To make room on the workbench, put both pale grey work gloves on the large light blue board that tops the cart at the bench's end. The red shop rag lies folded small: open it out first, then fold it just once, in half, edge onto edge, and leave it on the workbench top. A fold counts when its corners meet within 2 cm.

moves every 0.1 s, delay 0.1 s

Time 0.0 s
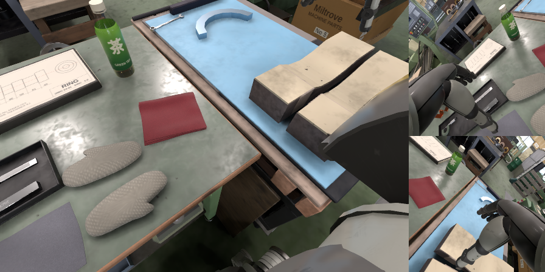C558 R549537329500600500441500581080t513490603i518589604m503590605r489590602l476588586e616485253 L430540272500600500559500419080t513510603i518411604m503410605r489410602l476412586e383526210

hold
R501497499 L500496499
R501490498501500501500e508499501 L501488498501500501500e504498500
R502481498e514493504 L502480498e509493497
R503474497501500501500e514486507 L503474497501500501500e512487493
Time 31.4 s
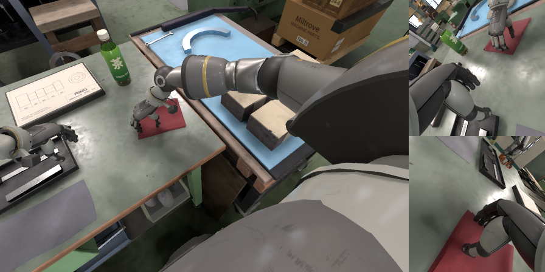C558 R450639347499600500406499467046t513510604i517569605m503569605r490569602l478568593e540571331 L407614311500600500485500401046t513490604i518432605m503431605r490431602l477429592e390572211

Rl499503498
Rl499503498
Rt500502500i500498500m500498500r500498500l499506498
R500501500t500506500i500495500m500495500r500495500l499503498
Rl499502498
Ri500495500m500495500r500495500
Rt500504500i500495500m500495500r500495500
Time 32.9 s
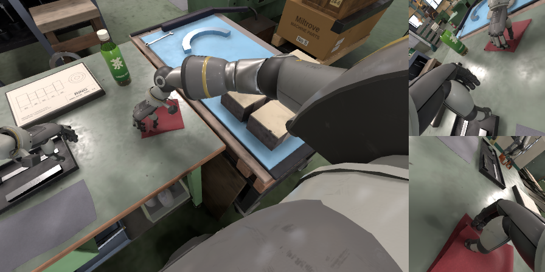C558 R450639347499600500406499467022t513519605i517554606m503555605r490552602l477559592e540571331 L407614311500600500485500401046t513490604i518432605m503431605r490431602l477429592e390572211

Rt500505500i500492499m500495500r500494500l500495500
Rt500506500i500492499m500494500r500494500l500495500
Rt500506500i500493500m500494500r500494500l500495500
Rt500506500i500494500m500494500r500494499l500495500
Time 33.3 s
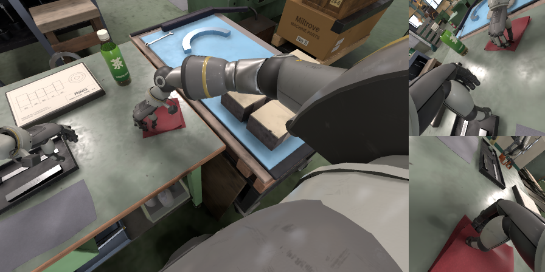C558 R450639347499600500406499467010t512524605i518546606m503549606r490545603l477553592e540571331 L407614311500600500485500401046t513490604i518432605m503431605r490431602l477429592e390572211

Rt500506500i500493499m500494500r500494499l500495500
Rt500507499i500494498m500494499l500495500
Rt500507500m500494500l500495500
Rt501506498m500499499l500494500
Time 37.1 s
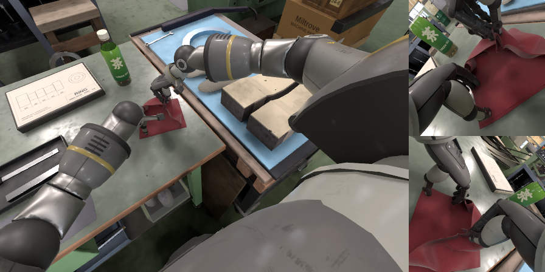C558 R462629368500600500402500520000t510530605i515541605m504541605r490538602l477539592e553563334 L446640349500600501533501406046t513490604i518432605m503431605r490431602l477429592e429588251

hold
L500502500
hold
L500502500
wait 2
Lt500498500i500502500m500501500r500502500l500502500
Lt500495500i500505500m500505500r500505500l500505500
hold
Lt500495500i500505500m500505500r500505500l500505500
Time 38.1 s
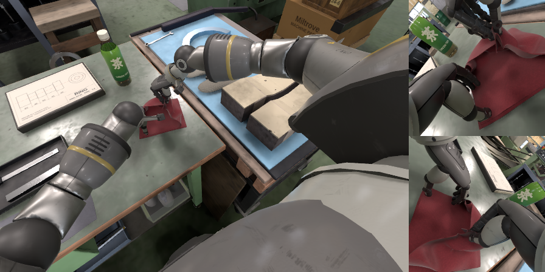C558 R462629368500600500402500520000t510530605i515541605m504541605r490538602l477539592e553563334 L446640349500600501533501406042t513489604i518434605m503434605r490434602l477432592e429588251

Lt500495500i500505500m500505500r500505500l500505500
Li500505500r500505500l500505500
Lt500496500i500505500m500504500r500505500l500505500
Lt500495500i500505500m500504500r500505500l500505500
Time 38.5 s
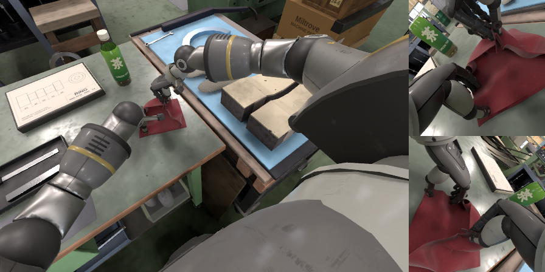C558 R462629368500600500402500520000t510530605i515541605m504541605r490538602l477539592e553563334 L446640349500600501533501406034t512486604i518439605m503439605r490440602l477438592e429588251

Li500506500m500504500r500505500l500505500
Lt500495500i500506500m500504500r500505500l500505500
Lt500494500i500506500m500504500r500505500l500505500
Lt500494500i500507500m500504501r500505500l500505500
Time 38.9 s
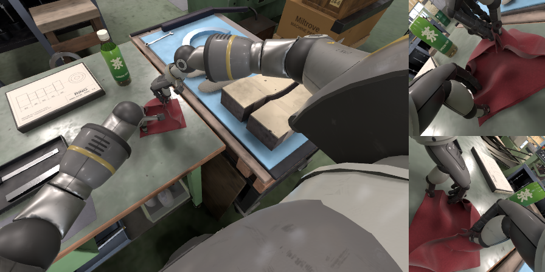C558 R462629368500600500402500520000t510530605i515541605m504541605r490538602l477539592e553563334 L446640349500600501533501406027t512484605i518444606m503443605r490446602l477444592e429588251

Lt500493499i500507499m500505500r500505500l500505500
Lt500493500i500508499m500505500r500505500l500505500
Lt500493500i500508500m500506500r500505500l500505500
Lt500494500i500506500m500505500r500505500l500505500
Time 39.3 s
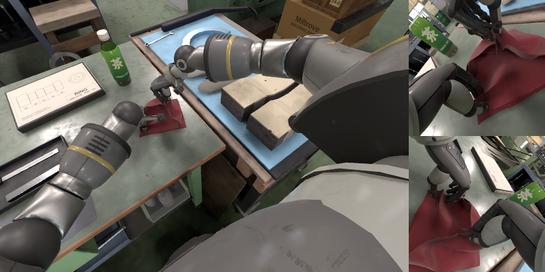C558 R462629368500600500402500520000t510530605i515541605m504541605r490538602l477539592e553563334 L446640349500600501533501406016t512479605i518451606m503449605r490452602l477450592e429588251

Lt500492500i500508499m500505500r500505500l500505500
Lt500492499i500509497m500506499r500506500l500506500
Lt500492499m500505500r500506500l500506500
Lt501491499m500505500
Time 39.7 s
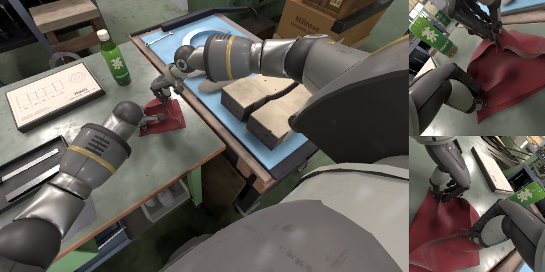C558 R462629368500600500402500520000t510530605i515541605m504541605r490538602l477539592e553563334 L446640349500600501533501406003t512473605i518459605m503455605r490458603l477457592e429588251

Lt501497499m500505500
Lt501495499i499500500m500502500
Lt501488497i499504499m500502499
Lt502481494i499507497m500503497
L500501499t503477492i499510496m501505497
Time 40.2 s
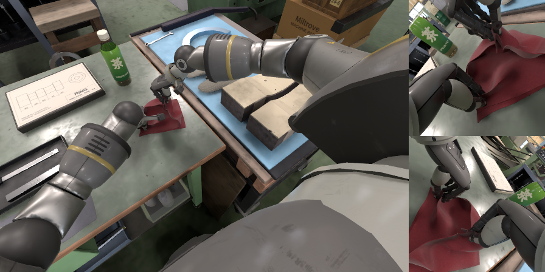C558 R462629368500600500402500520000t510530605i515541605m504541605r490538602l477539592e553563334 L446640349500600501533501406000t512471605i518458605m503459605r490461602l477460592e429588251

L500496500e496497501
L499489500
L497482498t502478491i497511495m500506497
L495480496
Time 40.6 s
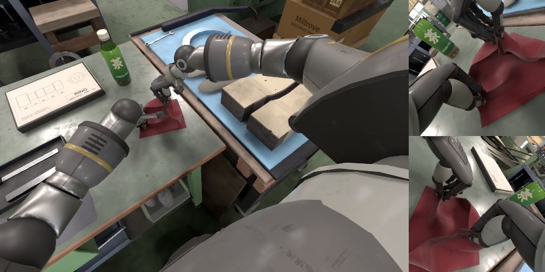C558 R462629368499600500402500520000t510530605i515541605m504541605r490538602l477539592e553563334 L446635348500600501533501406000t513470605i520458605m504458605r490461602l477460592e427587251

L494484496i497511495
L495489497
L497495498
hold
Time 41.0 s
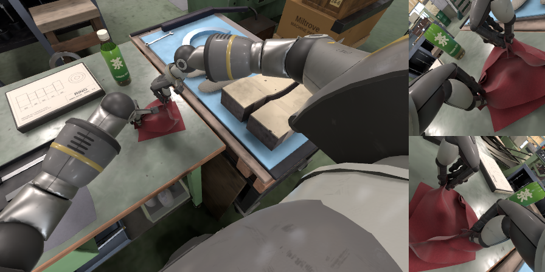C558 R462629368500600500402500520000t510530605i515541605m504541605r490538602l477539592e553563334 L444630347500600501533501406000t513470605i520458606m504458605r490461603l477460592e424586250

hold
L500500500
hold
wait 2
R499496501500504500500 L498497500501499500500
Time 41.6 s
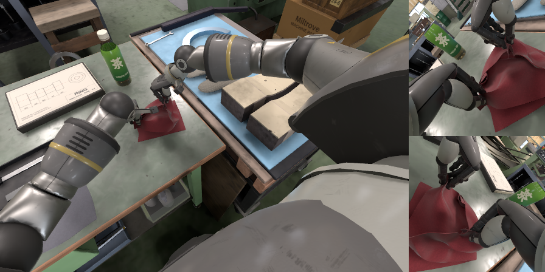C558 R462629368500600500402500520000t510530605i515541605m504541605r490538602l477539592e553563334 L444630347500600501533501406000t513470605i520458606m504458605r490461603l477460592e424586250

R497492502500508501500 L495492500501498501500
R496488503500512502500 L491488499501498501500
R495486504500516502500 L489484499502498501500
R495484505501517503500 L487480499503497501500
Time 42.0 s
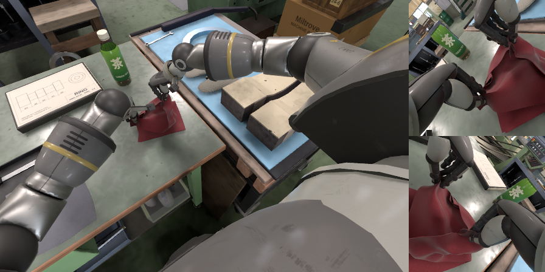C558 R461624369497600500407497537000t510530605i515541605m504541605r490538602l477539592e554562334 L440625347498600503536503407000t513470605i520458606m504458605r490461603l477460592e421585249

R495484505501518503500 L485477499503496502500
R495484505500518503500e500498501 L484477499503496502500e488491498
R494484504500518503500 L483477499503496501500
R494482505500518503500 L483476499503496501500
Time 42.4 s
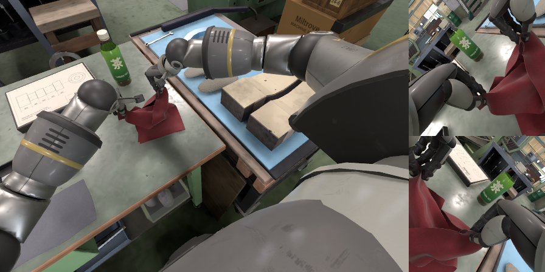C558 R458617372493600502421493561000t509530605i515541605m504541605r490538602l477539592e554561334 L433615346496600508541509409000t512470605i520458606m504458605r490461603l477460592e417582248

R494482505500518503500 L482477499502496502500
R493480505500518503500 L481477500502497502500
R492480505500518503500 L481478499503497501500
R491479506501517503500 L480478499503497501500
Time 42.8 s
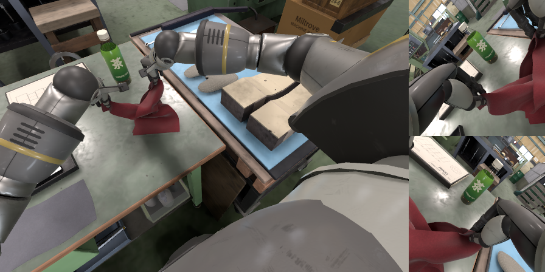C558 R455608374489599505441490580000t509530605i515541605m504541605r490538602l477539592e551562335 L425604346493599511546513412000t512470605i520458606m504458605r490461603l477460592e412579247

R491479507501517503500 L480479499502497501500
R492478508500518503500 L479479499502497501500
R491477507500518503500 L480480499502497502500
R490476507501518503500e479494504 L479479499502497502500e489489498
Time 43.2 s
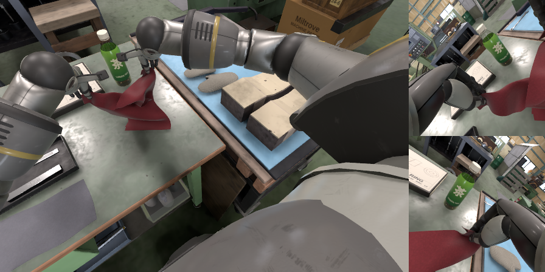C558 R451598377486599509465487593000t509530605i515540605m504541605r490538602l477539592e544562335 L416595346490598514550517415000t512470605i520458606m504458605r490461603l477460592e408576246

R490476508501518503500 L479480499502497501500e488489498
R489476508500517503500 L479480500502497501500e490490498
R489476508500517503500 L479480499502497501500
R489474508500518503500 L479479499503498501500
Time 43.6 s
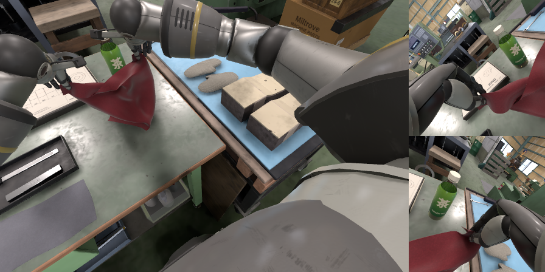C558 R446587381484598513492485599000t509530605i515540605m504541605r490538602l477539592e534559336 L406586345488598517553521418000t512470605i520458606m504458605r490461603l477460592e404571245

R489475508500518502500 L479480499502498501500
R489475509501517502500 L479481499502497501500
R489475508501517503500 L481482500502497501500
R489475508500517503500 L484485499502498501500
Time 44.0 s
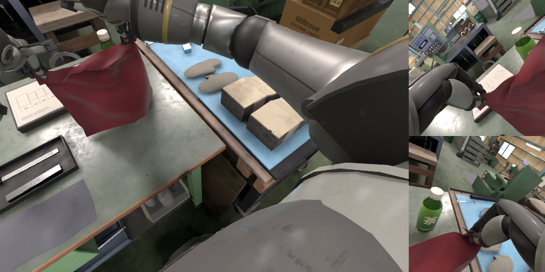C558 R442576385484597518519485597000t509530605i515540605m504541605r490538602l477539592e521554336 L398577345486597520556524421000t512470605i520458606m504458605r490461603l477460592e401567244

R490477508500516503500 L487487499501498501500
R492482506500512502500 L490491499501499501500
R495488504500508501500 L494494500
R498494502501504500500 L497497500
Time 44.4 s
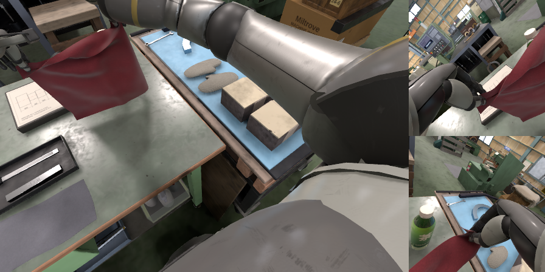C558 R438568388485597520537487592000t509530605i515540605m504541605r490538602l477539592e511549334 L393573345484596521557526422000t512470605i520458606m504458605r490461603l477460592e399565244

L499499500500499500500
R500501500500500500500
hold
hold
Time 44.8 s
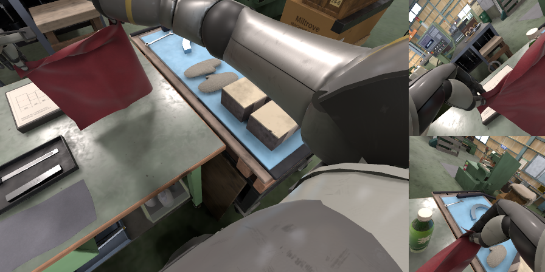C558 R438568388485597521538486591000t509530605i515540605m504541605r490538602l477539592e510548334 L393573345484596521557526422000t512470605i520458606m504458605r490461603l477460592e399565244

hold
R500500500
hold
hold
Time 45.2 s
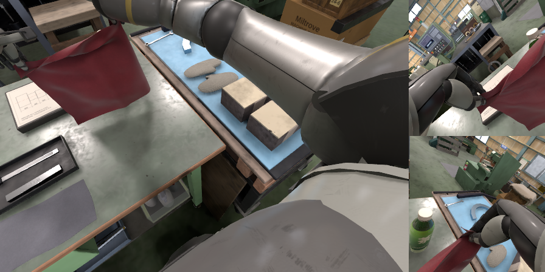C558 R438568388485597521538486591000t509530605i515540605m504541605r490538602l477539592e510548334 L393573345484596521557526422000t512470605i520458606m504458605r490461603l477460592e399565244

hold
hold
hold
hold
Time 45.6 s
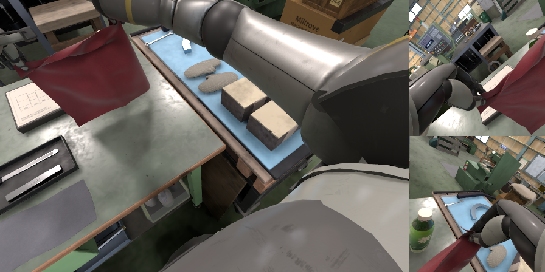C558 R438568388485597521538486591000t509530605i515540605m504541605r490538602l477539592e510548334 L393573345484596521557526422000t512470605i520458606m504458605r490461603l477460592e399565244

hold
hold
hold
hold
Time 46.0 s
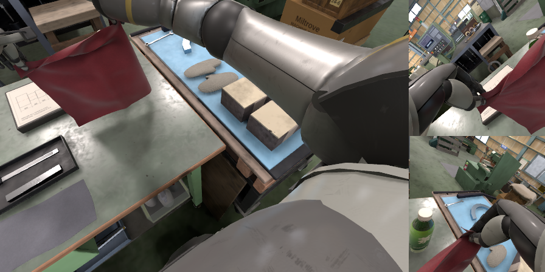C558 R438568388485597521538486591000t509530605i515540605m504541605r490538602l477539592e510548334 L393573345484596521557526422000t512470605i520458606m504458605r490461603l477460592e399565244

hold
hold
hold
hold
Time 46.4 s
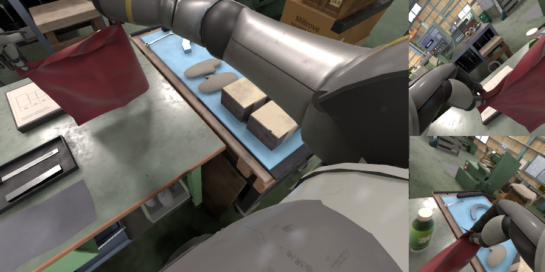C558 R438568388485597521538486591000t509530605i515540605m504541605r490538602l477539592e510548334 L393573345484596521557526422000t512470605i520458606m504458605r490461603l477460592e399565244

hold
hold
hold
hold
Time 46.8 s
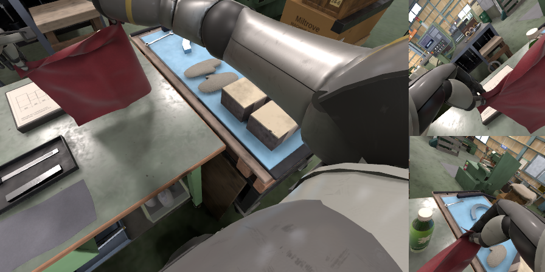C558 R438568388485597521538486591000t509530605i515540605m504541605r490538602l477539592e510548334 L393573345484596521557526422000t512470605i520458606m504458605r490461603l477460592e399565244

hold
hold
hold
hold
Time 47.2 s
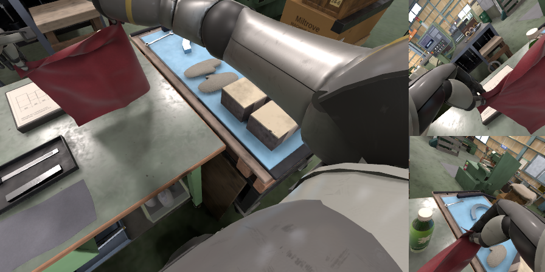C558 R438568388485597521538486591000t509530605i515540605m504541605r490538602l477539592e510548334 L393573345484596521557526422000t512470605i520458606m504458605r490461603l477460592e399565244

hold
hold
hold
hold
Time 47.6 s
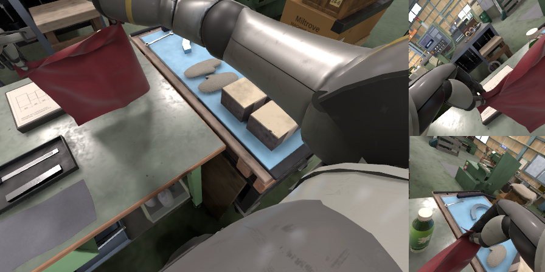C558 R438568388485597521538486591000t509530605i515540605m504541605r490538602l477539592e510548334 L393573345484596521557526422000t512470605i520458606m504458605r490461603l477460592e399565244

hold
hold
hold
hold
